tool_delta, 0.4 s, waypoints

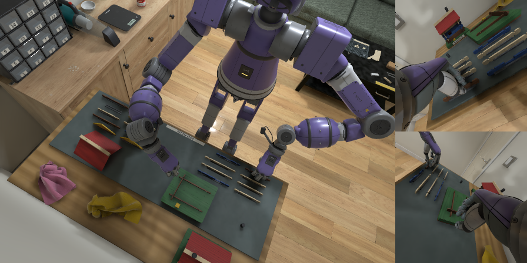R -13 871 289, 7 99 -7, 76 -10 -64, 13, tips 15 33 124, 24 61 126, 6 60 125, -10 40 65. L 359 942 306, -3 100 -6, 45 6 89, 0, tips 15 -40 125, 24 -54 126, 7 -55 125, -10 -40 64. Base. Camera 970, 9 88 46, 99 -11 0

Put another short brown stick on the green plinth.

R522385497501496540499t500500500i500500500m500500500r500500500 L504492479501501505501t502486494i498508497m499506497r500500495
